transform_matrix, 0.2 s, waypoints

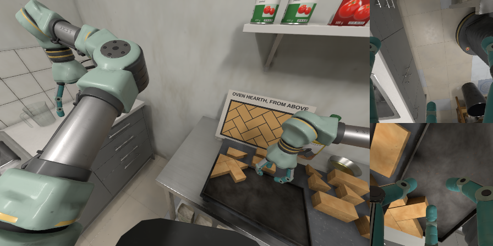R 443 -277 150, 2 -1 -100, -94 33 -2, 47, tips 0 -32 147, 27 16 147, -27 16 147. L 485 434 380, 0 0 -100, 0 -100 0, 142, tips 0 82 147, 71 -41 147, -71 -41 147. Base. Camera 112 11 631, 77 11 -63, 14 -99 0
right matrix: -0.332 -0.943 0.015 0.443 -0.943 0.332 -0.005 -0.277 0.000 -0.016 -1.000 0.150; gripper: 0.047; thumb: 0.000 -0.032 0.147; index: 0.027 0.016 0.147; middle: -0.027 0.016 0.147
left matrix: 1.000 0.000 -0.002 0.485 0.000 -1.000 -0.001 0.434 -0.002 0.001 -1.000 0.380; gripper: 0.142; thumb: 0.000 0.082 0.147; index: 0.071 -0.041 0.147; middle: -0.071 -0.041 0.147
base: 0.000 0.000 0.000

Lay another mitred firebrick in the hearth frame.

right matrix: -0.334 -0.942 -0.001 0.363 -0.942 0.334 -0.002 -0.367 0.002 0.000 -1.000 0.149; gripper: 0.056; thumb: 0.000 -0.035 0.147; index: 0.031 0.017 0.147; middle: -0.030 0.018 0.147
left matrix: 1.000 0.000 -0.001 0.485 0.000 -1.000 -0.001 0.434 -0.001 0.001 -1.000 0.379
base: 0.000 0.001 0.001
